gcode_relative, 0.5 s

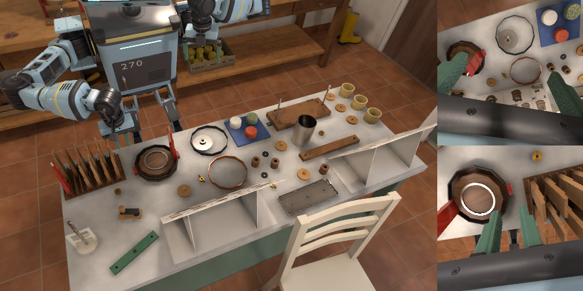R 499 -185 237, 0 1 -100, 2 -100 -1, 24. L 362 185 429, 0 0 -100, 49 87 0, 110. Base. Camera 1268 -160 1094, -57 27 -78, 40 92 3

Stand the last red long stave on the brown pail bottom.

M100 (base) 10.7 -36.8 -0.7
